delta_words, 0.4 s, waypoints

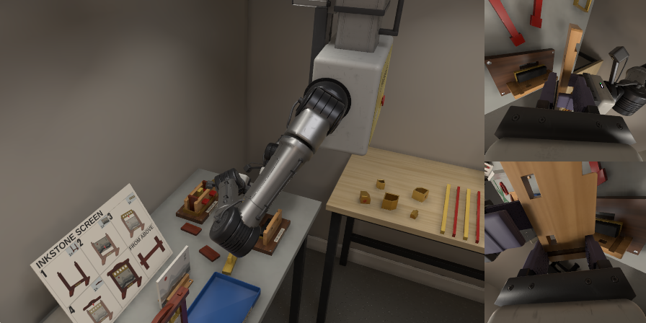R 76 958 1272, -31 71 -64, 31 71 64, 60. L 11 924 1258, 30 71 64, 31 -71 64, 30. Base. Camera 1114, 0 53 85, 100 0 0

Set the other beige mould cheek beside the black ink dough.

R right 0 tipaway 0 close 10 L right 10 down 23 away 20 close 1 B500500500
